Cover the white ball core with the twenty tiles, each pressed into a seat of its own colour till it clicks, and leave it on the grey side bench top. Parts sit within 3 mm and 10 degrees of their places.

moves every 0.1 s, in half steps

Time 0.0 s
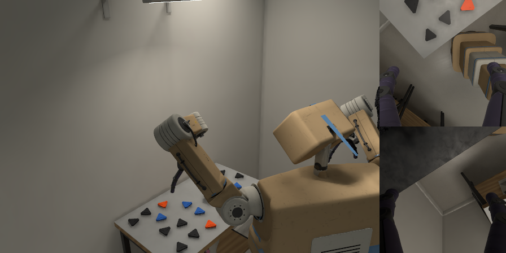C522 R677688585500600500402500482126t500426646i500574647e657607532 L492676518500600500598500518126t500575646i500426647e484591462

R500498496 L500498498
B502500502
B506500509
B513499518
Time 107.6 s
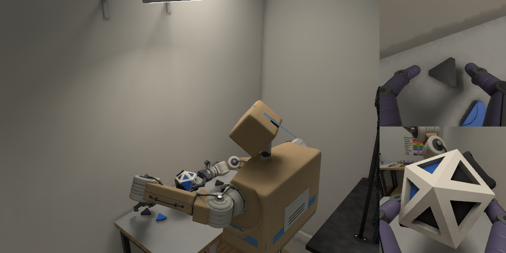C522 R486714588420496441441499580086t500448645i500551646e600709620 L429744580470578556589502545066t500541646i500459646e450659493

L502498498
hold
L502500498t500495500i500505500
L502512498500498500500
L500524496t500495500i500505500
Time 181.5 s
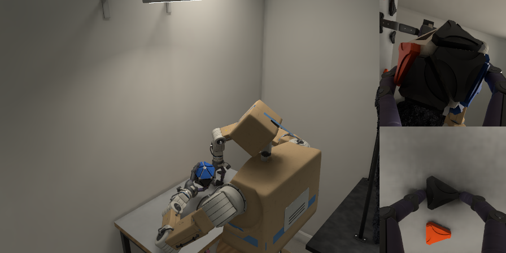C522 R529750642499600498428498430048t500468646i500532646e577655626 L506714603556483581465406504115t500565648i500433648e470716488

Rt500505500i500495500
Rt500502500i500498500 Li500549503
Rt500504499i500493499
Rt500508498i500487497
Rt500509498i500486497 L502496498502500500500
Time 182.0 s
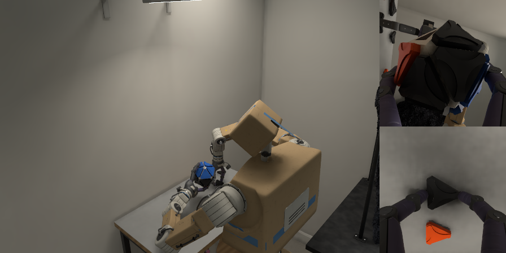C522 R529750642498600499428498430043t500470646i500530647e577654626 L506714603556483581465406504115t500565648i500433648e470716488

R502482498500502500500t500510497i500485496 L502496498506500499500
R502462498 L502498498512498499500
R502440496491506507500t500510498 L502498498516494500500
R503426494482510514500 L502498496520494500500
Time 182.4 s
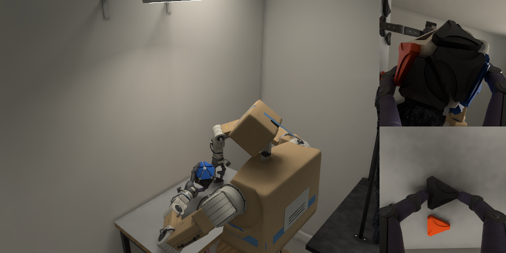C522 R529743642497600496427495432042t500471646i500530647e580651627 L506714603554477581465407497115t500565648i500433648e472718488

R505420494476514517500 L502498498518494502500
R505418494472516517500 L502498498512494501500
R503420492470516517500 L500498498506496499500
R501418490470516517500
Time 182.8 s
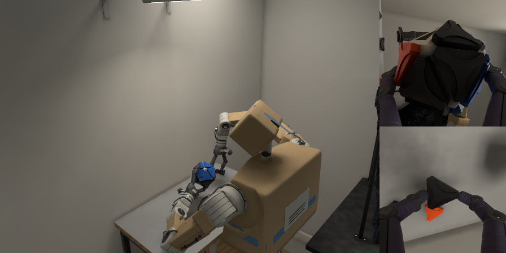C522 R529726641483596479422474443042t500471646i500530646e590645630 L507714603551469580465407487115t500565648i500433648e475720489

R500418486468516517500 L500496498502500500500
R498420482468516517500
R496424477468516515500
R495424473466514514500
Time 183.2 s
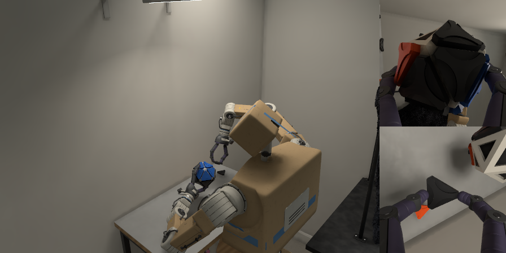C522 R528712638470588463421456458042t500471646i500529646e597643631 L506714603551469580466407486115t500565648i500433648e475720489

R490430467466514512500
R482436458466514512500
R477456451468512513500
R472476445469510511500
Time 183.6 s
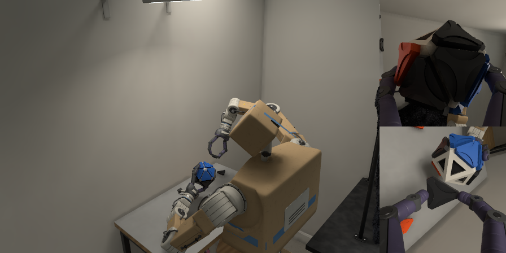C522 R524697629457572446422440481042t500471646i500529646e601645633 L506714603551469580466407486115t500565648i500433648e475720489

R471496449473508509500
R471510455477506508500
R478516463485504504500
R483516472494502503500
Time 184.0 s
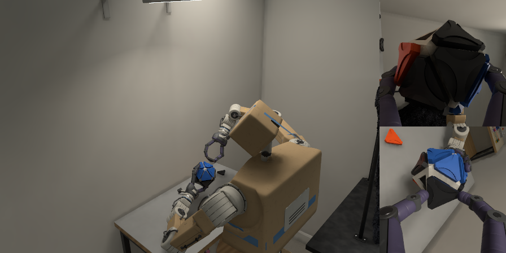C522 R518698620451561438425435495042t500471646i500529646e603654636 L506714603551469580466407486115t500565648i500433648e475720489

R492508483
R497502492
hold
hold
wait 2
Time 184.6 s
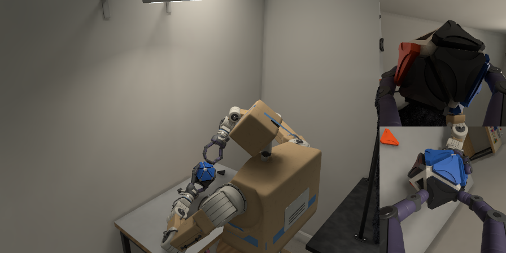C522 R517699619450560437425434496042t500471646i500529646e603656636 L506714603551469580466407486115t500565648i500433648e475720489

R501498494
hold
R501498494
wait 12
R499504492
R497508490
